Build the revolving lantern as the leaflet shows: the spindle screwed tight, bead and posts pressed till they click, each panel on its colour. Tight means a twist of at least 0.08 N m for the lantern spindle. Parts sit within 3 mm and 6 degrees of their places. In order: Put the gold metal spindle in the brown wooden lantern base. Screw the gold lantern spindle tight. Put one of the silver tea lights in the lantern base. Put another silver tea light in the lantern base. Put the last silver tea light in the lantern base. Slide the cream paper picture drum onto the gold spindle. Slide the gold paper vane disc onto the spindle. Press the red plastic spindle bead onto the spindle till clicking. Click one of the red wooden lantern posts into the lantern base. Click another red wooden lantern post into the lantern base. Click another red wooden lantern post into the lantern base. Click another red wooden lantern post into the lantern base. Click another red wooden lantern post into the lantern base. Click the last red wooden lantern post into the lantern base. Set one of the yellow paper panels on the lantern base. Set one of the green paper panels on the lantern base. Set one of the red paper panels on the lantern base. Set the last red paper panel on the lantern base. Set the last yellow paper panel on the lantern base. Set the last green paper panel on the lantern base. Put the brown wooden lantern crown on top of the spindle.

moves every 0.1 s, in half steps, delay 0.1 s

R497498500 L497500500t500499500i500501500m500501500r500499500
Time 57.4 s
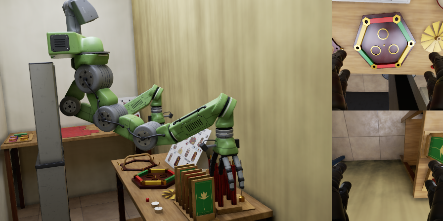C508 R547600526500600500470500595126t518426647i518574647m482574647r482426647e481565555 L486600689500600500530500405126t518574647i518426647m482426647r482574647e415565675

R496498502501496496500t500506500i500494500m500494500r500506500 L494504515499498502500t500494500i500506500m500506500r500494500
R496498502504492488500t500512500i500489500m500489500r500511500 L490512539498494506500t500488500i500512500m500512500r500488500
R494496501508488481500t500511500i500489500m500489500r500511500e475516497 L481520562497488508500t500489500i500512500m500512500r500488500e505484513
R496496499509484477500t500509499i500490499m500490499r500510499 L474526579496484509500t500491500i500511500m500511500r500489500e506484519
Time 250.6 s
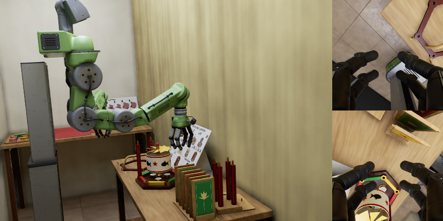C508 R519596630499600500429500430040t519472647i518528647m482528647r482472646e453556598 L395609781500600499589500453030t518523647i518477647m482477647r482523647e392560706

R575506420501506498500
R574504422
R573502424500504497500
R570502427500504497500
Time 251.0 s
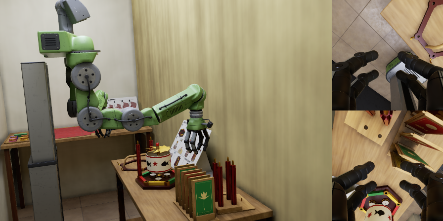C508 R536598614499600501427500432040t519472647i518528647m482528647r482472646e464554594 L395609781499600499589500453030t518523647i518477647m482477647r482523647e392560706

R559506439498504499500
R546512452
R525522471499502497500
R507528486
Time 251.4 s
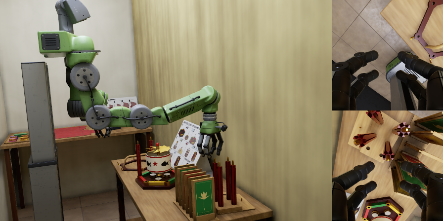C508 R546601604499600500425499433040t519472647i518528647m482528647r482472646e472553591 L395609781499600499589500453030t518523647i518477647m482477647r482523647e392560706

R499522494
R498512499
R498504499
hold
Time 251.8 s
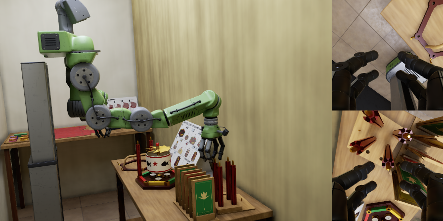C508 R546604603500600500425500434040t519472647i518528647m482528647r482472646e471555591 L395609781499600499589500453030t518523647i518477647m482477647r482523647e392560706

hold
hold
R497512500500502500500t500506500i500494500m500494500r500505500
R495524504
R494526501t500506500i500494500r500505500e499524502
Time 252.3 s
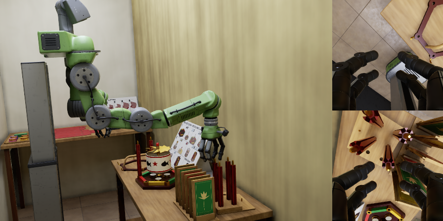C508 R546606603500600500425500434035t519475647i518526647m482526647r482474646e471557591 L395609781499600499589500453030t518523647i518477647m482477647r482523647e392560706

R496520499t500506500i500494500m500494500r500505500e499522502
R498512499t500506500i500494500m500494500r500505500e500510500
Rt500506500i500494500m500494500r500505500e502500501
Rt500506499i500494499m500494499r500505500
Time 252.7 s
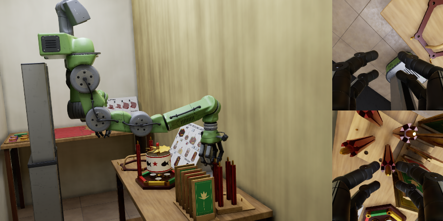C508 R546610604500600500425500434021t519482647i518519647m482519647r482480646e471559591 L395609781499600499589500453030t518523647i518477647m482477647r482523647e392561706

Rt500501499i500499499m500494500r500505500
Rm500495500r500505500
Rm500495500r500505500
Rm500495500r500505500
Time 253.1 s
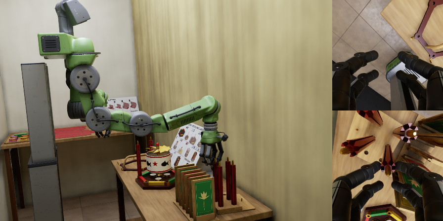C508 R546610604500600500425500434021t519483647i518519647m482512647r482486647e471559591 L395609781499600499589500453030t518523647i518477647m482477647r482523647e392561706

Rm500495500r500505500
Ri500499500m500495500r500505500
Rm500495500r500505500
Rm500499500r500503500
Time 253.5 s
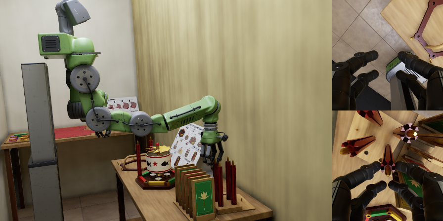C508 R546610604500600500425500434021t519483647i518519647m482507647r482492647e471559591 L395609781499600499589500453030t518523647i518477647m482477647r482523647e392561706

Rt500506498i500490497m500492496r500507496
Rt500512495i500482493m500484491r500515491
Rt500516494i500477490m500479488r500520489
Ri500479491r500519490
Ri500479491
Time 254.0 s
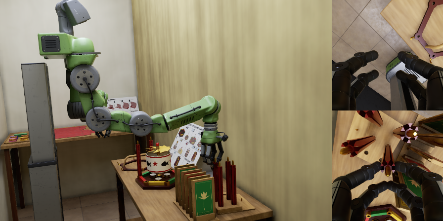C508 R546610604500600500425500434017t519485646i518517646m482505646r482494645e471559591 L395609781499600499589500453030t518523647i518477647m482477647r482523647e392561706

hold
hold
R498490499
R498480499
R498468499
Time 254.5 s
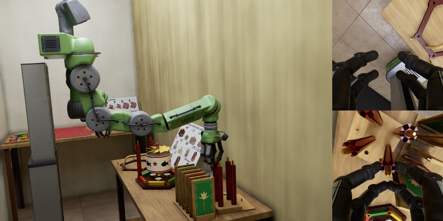C508 R546608604500600500425500434017t519485646i518517646m482505646r482494645e471559591 L395609781499600499589500453030t518523647i518477647m482477647r482523647e392561706

R500462497
R500458497
R498460499
R498474499
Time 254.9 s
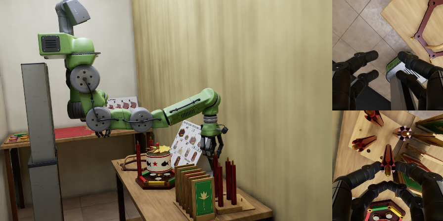C508 R546600604500600500425500434017t519485646i518517646m482505646r482494645e472554591 L395609781499600499589500453030t518523647i518477647m482477647r482523647e392561706

hold
hold
hold
R488498521500506500500
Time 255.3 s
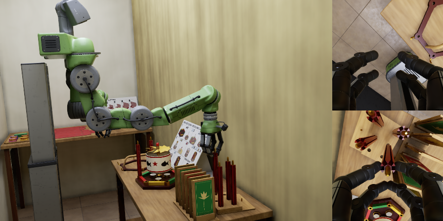C508 R546599604500600500425500434017t519485646i518517646m482505646r482494645e472554591 L395609781499600499589500453030t518523647i518477647m482477647r482523647e392561706

R478498546500512500500
R469498569500516500500
R466498581500518500500
R463500591500520500500
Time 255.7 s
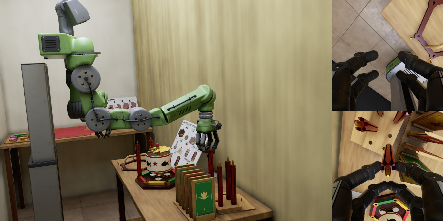C508 R540599617500600500418500443017t519485646i518517646m482505646r482494645e469555596 L395609781499600499589500453030t518523647i518477647m482477647r482523647e392561706

R463502596502522501500
R464500594502522501500
R465496593500522500500
R464494594501522498500
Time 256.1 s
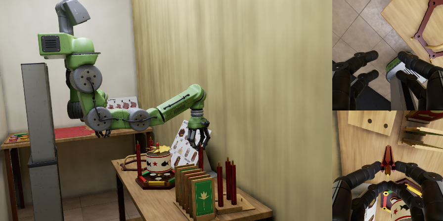C508 R533599638500600500410500457017t519485646i518517646m482505646r482494645e466557605 L395609781499600499589500453030t518523647i518477647m482477647r482523647e392561706

R463496596503522499500
R461496597502522501500
R460496596502522501500
R457496597503522499500
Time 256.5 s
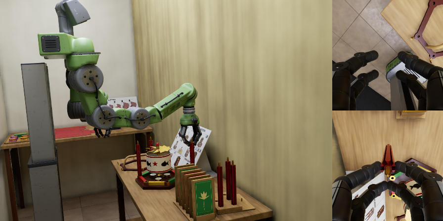C508 R524598660500600500404500473017t519485646i518517646m482505646r482494645e465557615 L395609781499600499589500453030t518523647i518477647m482477647r482523647e392561706

R455496596501522498500
R457496594500522500500
R458498595502522501500
R462500593503522500500
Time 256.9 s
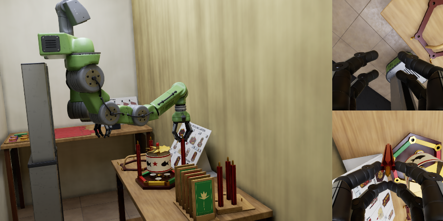C508 R515598681500600499401500489017t519485646i518517646m482505646r482494645e464555627 L395609781499600499589500453030t518523647i518477647m482477647r482523647e392561706

R464502594503520499500
R465502593503520500500
R463502591503522500500
R465500583503520500500
